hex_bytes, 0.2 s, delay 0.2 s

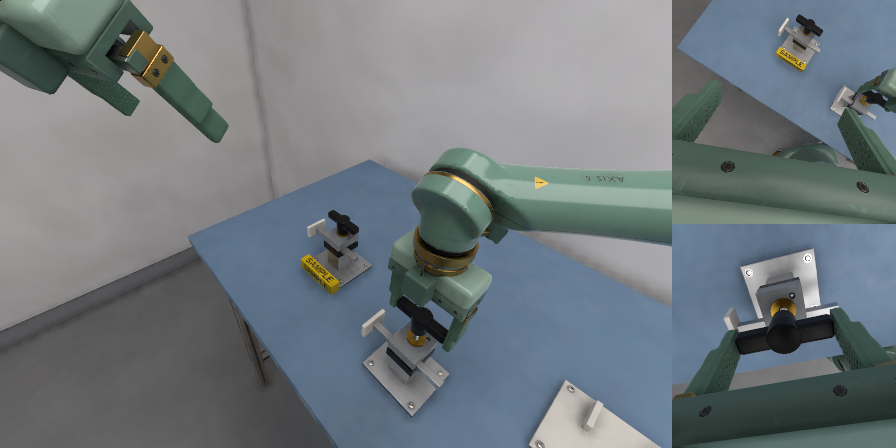R 123 376 254, 0 100 -1, 65 -1 -76, 83. L -160 96 285, 25 82 52, 88 3 -47, 110. Base. Camera 1375, 0 63 78, 100 0 0

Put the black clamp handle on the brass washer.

8067F983E800800800560800800800800800800000800800800
